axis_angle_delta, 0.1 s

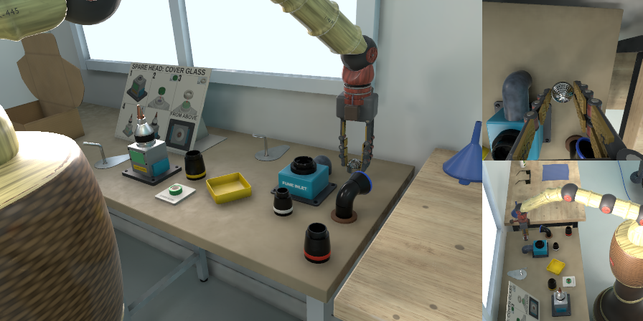R 705 -452 64, 1 -1 -100, -14 -99 1, 42. Base. Camera -232 -583 515, 81 40 -43, 41 -91 -8

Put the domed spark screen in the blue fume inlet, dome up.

position: -1.4 1.9 3.7; rotation: 0.44 0.44 0.78 1.0; gripper: 2.6
base: 0.0 0.0 0.0
